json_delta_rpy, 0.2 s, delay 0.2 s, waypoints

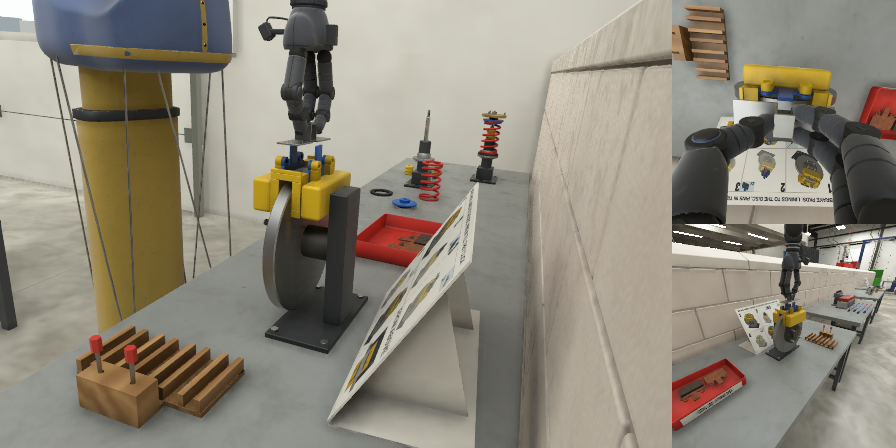R 801 -241 365, 3 -2 -100, -28 96 -2, 18, tips 0 -21 176, 15 20 178, -15 19 178. Base. Camera 1347 -891 463, -56 77 -31, 80 60 6

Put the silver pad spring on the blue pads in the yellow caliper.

{"arm": {"position": {"x": 0.5, "y": -1.1, "z": -21.9}, "rotation": {"roll": -1.2, "pitch": -1.3, "yaw": 0.3}, "grip": 0.03, "thumb": {"thumb_x": 0.0, "thumb_y": 17.2, "thumb_z": -6.6}, "index": {"index_x": 0.0, "index_y": -12.5, "index_z": -4.1}, "middle": {"middle_x": 0.0, "middle_y": -14.1, "middle_z": -5.1}}}
